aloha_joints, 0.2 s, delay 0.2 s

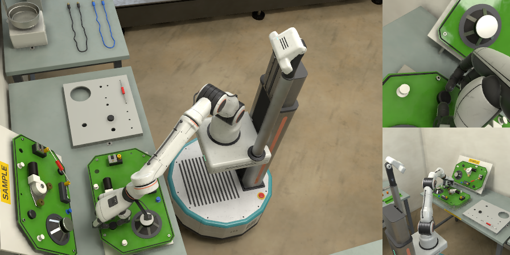R joints -39 32 75 -44 54 39, 677 424 31, 0 0 -100, 100 3 0, 16, tips 24 40 155, 25 90 158, 9 64 89, -15 61 79, -31 59 72. Torso joints 331. Base. Camera 690 1105 1601, -23 -55 -80, -96 26 9
[-0.687, 0.560, 1.307, -0.777, 0.942, 0.683, 0.11, 0.024, 0.040, 0.155, 0.025, 0.090, 0.158, 0.009, 0.064, 0.089, -0.015, 0.061, 0.079, -0.031, 0.059, 0.072, 0.331, 0.000, 0.000, 0.000]

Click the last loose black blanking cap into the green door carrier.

[-0.655, 0.466, 1.311, -0.757, 1.027, 0.585, 0.19, 0.024, 0.034, 0.155, 0.024, 0.099, 0.156, 0.009, 0.063, 0.099, -0.015, 0.058, 0.090, -0.030, 0.056, 0.081, 0.331, 0.000, 0.000, 0.000]
